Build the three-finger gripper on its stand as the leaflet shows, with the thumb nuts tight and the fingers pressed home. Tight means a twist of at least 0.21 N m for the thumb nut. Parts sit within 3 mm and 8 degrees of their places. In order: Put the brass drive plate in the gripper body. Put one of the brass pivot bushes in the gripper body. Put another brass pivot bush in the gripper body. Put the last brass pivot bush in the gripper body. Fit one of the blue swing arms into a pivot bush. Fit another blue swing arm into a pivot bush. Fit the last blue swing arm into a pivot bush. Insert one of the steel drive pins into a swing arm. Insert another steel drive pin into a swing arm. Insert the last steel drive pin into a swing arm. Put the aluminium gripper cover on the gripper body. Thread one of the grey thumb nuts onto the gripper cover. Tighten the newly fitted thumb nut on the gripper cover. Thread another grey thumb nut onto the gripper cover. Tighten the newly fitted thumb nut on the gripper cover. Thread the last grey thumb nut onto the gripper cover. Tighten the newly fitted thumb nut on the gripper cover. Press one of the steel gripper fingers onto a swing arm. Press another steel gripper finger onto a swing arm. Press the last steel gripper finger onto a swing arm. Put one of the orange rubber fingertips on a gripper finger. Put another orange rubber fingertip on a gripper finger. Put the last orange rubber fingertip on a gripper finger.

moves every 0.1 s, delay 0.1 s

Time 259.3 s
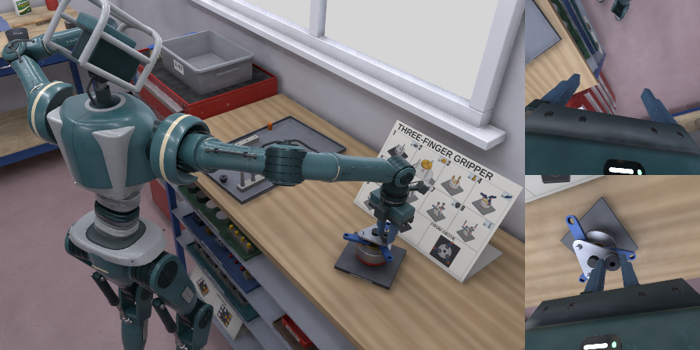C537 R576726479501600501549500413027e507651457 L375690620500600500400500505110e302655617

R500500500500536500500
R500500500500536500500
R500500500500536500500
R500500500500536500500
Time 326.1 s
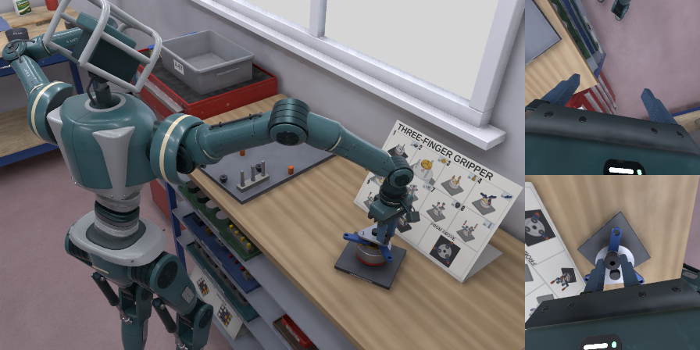C537 R576727479502600500414501449027e510636475 L375690620500600500400500505110e302655617

R500500500500515500500
R500500500501514500500
R500500500501513500500
R500500500500513500500
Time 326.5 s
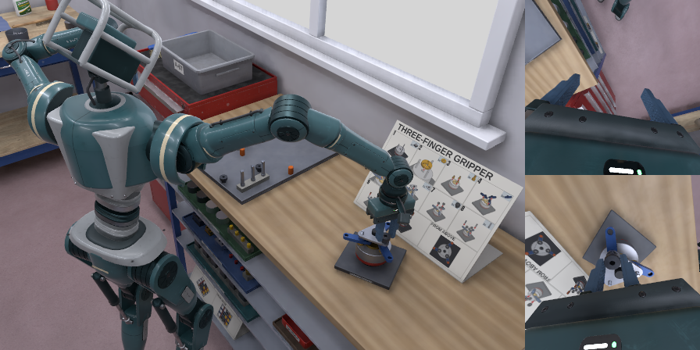C537 R576727479502600500404502472028e511635477 L375690620500600500400500505110e302655617

R500500500500513500500
R500500500500513500500
R500500499500513500500
R500500500500519500500
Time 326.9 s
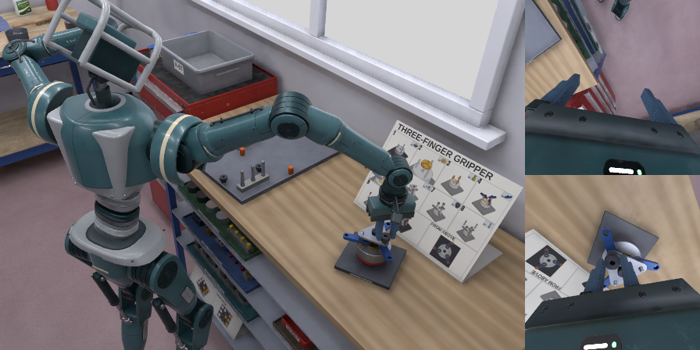C537 R576727479502600500400501491027e511634479 L375690620500600500400500505110e302655617

R500500500500529501500
R500500501501536501500
R500500500501533500500
R500500500500523500500
